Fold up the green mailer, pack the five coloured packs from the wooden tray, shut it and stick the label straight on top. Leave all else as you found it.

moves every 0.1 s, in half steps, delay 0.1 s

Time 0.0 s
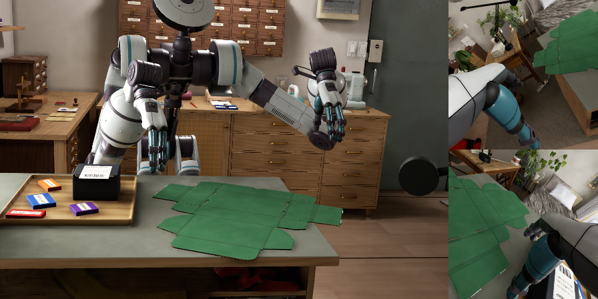C514 R459598600500600500526500403119t521487652i530630654m506630655e403633674 L590586668500600500474500597119t521514652i530370654m506370654e613608771

hold
R500494500 L500492500e506486507
R500476500e502480500 L500478500e514458517
R500456500e504462499 L500458500e520432524
R498444500498500500500e504450499 L500446502498500500500e519420522
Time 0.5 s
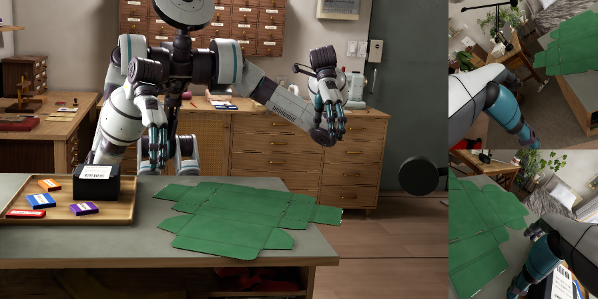C514 R459594600500600500526500403119t521487652i530630654m506630655e403629673 L590581667500600500474500597119t521514652i530370654m506370654e615600774

R498440500e504446499 L500438502e519418521
R500448500e502450502 L500448500e514426519
R502456500e501454506 L500456498e510430518
R502472500502500500500e499462515 L500472500e507438525
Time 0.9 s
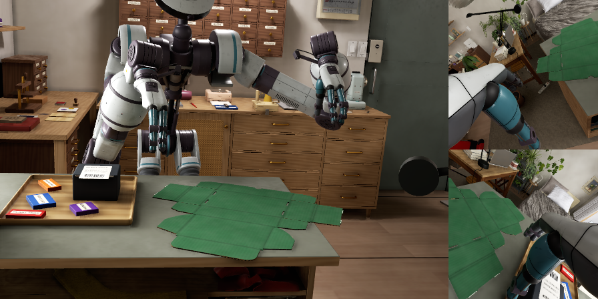C514 R459583600500600499526499403119t521487652i530630654m506630655e404619673 L590570667500600500474500597119t521514652i530370654m506370654e618584778

R500490500e497478517 L500488500500500500500e505452525
Le504476518
R500506500 L500504500
hold
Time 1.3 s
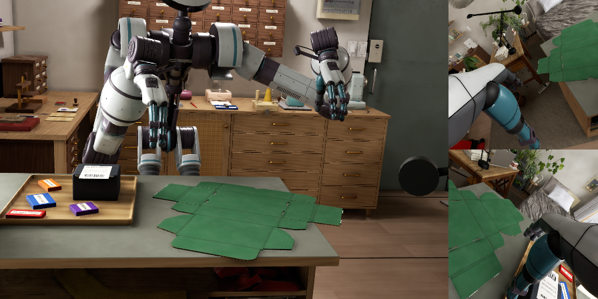C514 R459582600500600500526500403119t521487652i530630654m506630655e403616676 L590569668500600500474500597119t521514652i530370654m506370654e619578781

hold
hold
B499503500
B498509501
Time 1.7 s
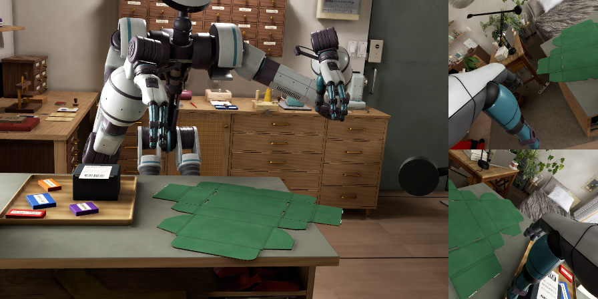C514 R459582600500600500526500403119t521487652i530630654m506630655e404616676 L591569668500600500474500597119t521514652i530370654m506370654e619578781

B496517502
B494525503
L507502503500500502500 B492531503
B491534503
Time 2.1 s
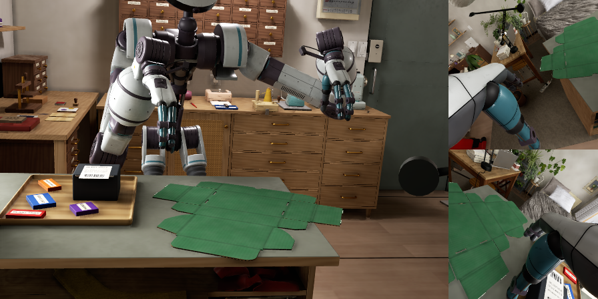C514 R469582604500600500527500404119t521487652i530630654m506630655e413616680 L600569673500600500473500596119t521514652i530370654m506370654e628578787

B491534503
B492532503
B493529503
B494524502
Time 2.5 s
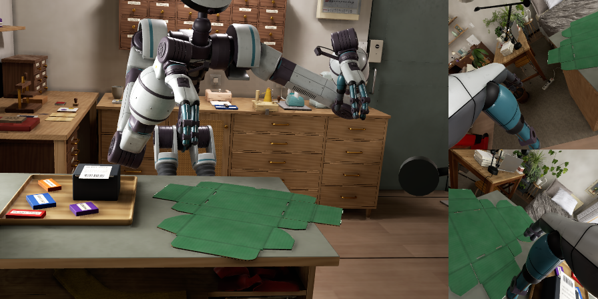C514 R483581612500600500527500404119t521487652i530630654m506630655e426616686 L613569681500600500473500596119t521514652i530370654m506370654e640578795

B496517502
B498509501
hold
hold
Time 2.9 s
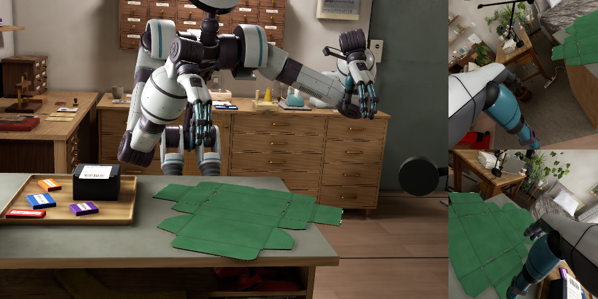C514 R488581614500600500528500404119t521487652i530630654m506630655e430616689 L618569684499600500472500596119t521514652i530370654m506370654e644578798

hold
hold
hold
R493504495493498497500t500502501i500498501m500498500 L496504482498504500500t500498501i500502501m500502500
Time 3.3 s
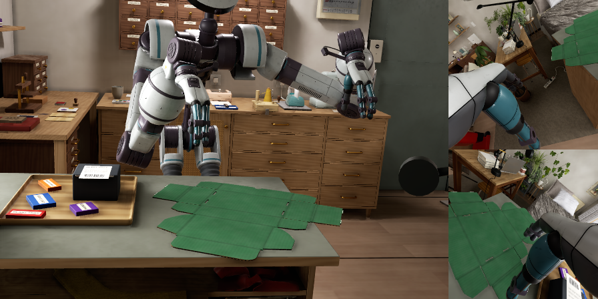C514 R487582614500600500528500404119t521487652i530630654m506630655e430616689 L617569684500600500472500596119t521514652i530370654m506370654e644578798

R481510490487496495500t500505501i500495501m500494500 L487510460496508501500t500495501i500505501m500506500
R467518480478494492500t500508501i500492501m500491500 L477516433492514502500t500492501i500508501m500509500
R462522475471494490500t500510501i500490500m500490500 L471518414490518500500t500490501i500510500m500510500
R459526472466492487500t500510500i500490500m500489500 L466522401488520501500t500489500i500510500m500511500
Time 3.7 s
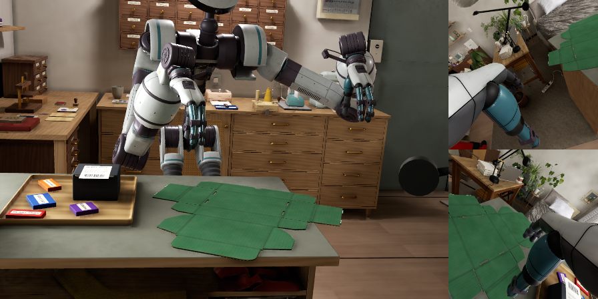C514 R482584610505599486531485406106t522495653i530620655m506622654e423622695 L614571672499600496481504598106t522505653i530380655m506379654e641583789

R457528472464492485500t500511500i500490500m500489500 L463522395488522501500t500489500i500510500m500511500
R454532469462492486500t500511500i500490500m500489500 L463524393486522503500t500489500i500510500m500511500
R452536465462492486500t500511500i500489500m500489500 L465526395486522503500t500489500i500511500m500511500
R450546458464492485500t500511500i500489500m500489500 L467526395486522501500t500489500i500511500m500511500
